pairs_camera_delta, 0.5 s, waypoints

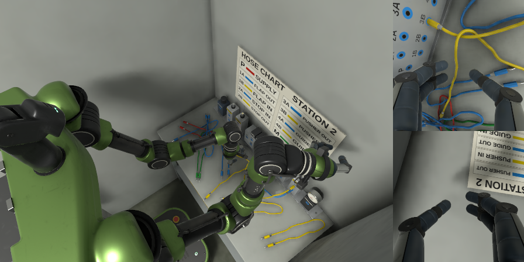R 382 67 693, 74 -12 66, -63 -48 62, 24, tips 0 -21 145, 12 20 147, -12 20 147. L 213 128 1291, 40 29 87, -51 86 -5, 33, tips 0 26 145, 12 -25 147, -12 -24 146. Base. Camera 1277, -10 -52 -85

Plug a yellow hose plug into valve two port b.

R: position x=+0 y=+0 z=+0 grip=+1 thumb thumb_x=+0 thumb_y=+0 thumb_z=+0 index index_x=+0 index_y=+0 index_z=+0 middle middle_x=+0 middle_y=+0 middle_z=+0 | L: position x=+3 y=+2 z=-2 rotation rx=-0.4 ry=+0.0 rz=-0.2 grip=-1 thumb thumb_x=+0 thumb_y=+0 thumb_z=+0 index index_x=+0 index_y=+0 index_z=+0 middle middle_x=+0 middle_y=+0 middle_z=+0 | base forward=+0 left=+0 turn_left=+0.0
